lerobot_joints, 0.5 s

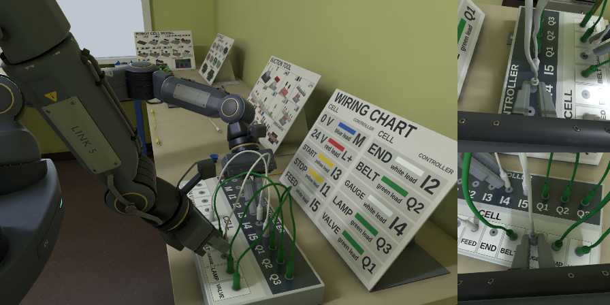R joints -1 35 -6 126 -2 -19 -25, 491 -172 861, 61 20 -77, 30 -95 0, 11. L joints 16 84 64 66 -57 55 -49, 595 -79 860, 3 -65 -76, -100 -4 0, 11. Torso joints 507. Base. Camera 387 -642 1267, 23 88 -42, 97 -25 0
{"right_j1.pos": -0.7, "right_j2.pos": 35.1, "right_j3.pos": -5.9, "right_j4.pos": 126.4, "right_j5.pos": -2.4, "right_j6.pos": -19.4, "right_j7.pos": -25.0, "right_grip.pos": 10, "left_j1.pos": 15.8, "left_j2.pos": 83.6, "left_j3.pos": 64.3, "left_j4.pos": 66.2, "left_j5.pos": -57.1, "left_j6.pos": 54.6, "left_j7.pos": -49.5, "left_grip.pos": 10, "t1.pos": 506.8, "forward.pos": 0.0, "left.pos": 0.0, "turn_left.pos": 0.0}

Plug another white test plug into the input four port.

{"right_j1.pos": -0.1, "right_j2.pos": 36.4, "right_j3.pos": -5.7, "right_j4.pos": 126.3, "right_j5.pos": -2.8, "right_j6.pos": -20.6, "right_j7.pos": -24.9, "right_grip.pos": 0, "left_j1.pos": 16.0, "left_j2.pos": 84.1, "left_j3.pos": 64.0, "left_j4.pos": 66.0, "left_j5.pos": -57.2, "left_j6.pos": 54.3, "left_j7.pos": -50.0, "left_grip.pos": 0, "t1.pos": 506.7, "forward.pos": 0.0, "left.pos": -0.1, "turn_left.pos": 0.0}
